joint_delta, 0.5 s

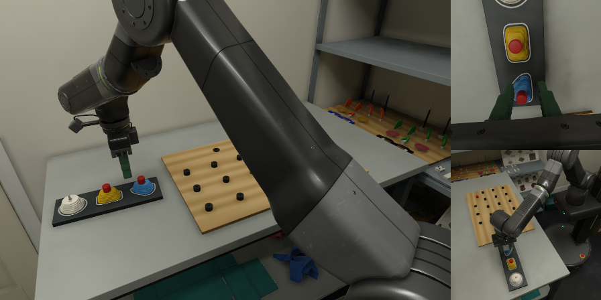R joints -30 57 57 0 66 -60, 650 269 83, 0 0 -100, 100 0 0, 34. Torso joints 447. Base. Camera -32 250 519, 80 -31 -52, -37 -93 -2

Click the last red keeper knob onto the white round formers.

R609477548501475391502 B500500500
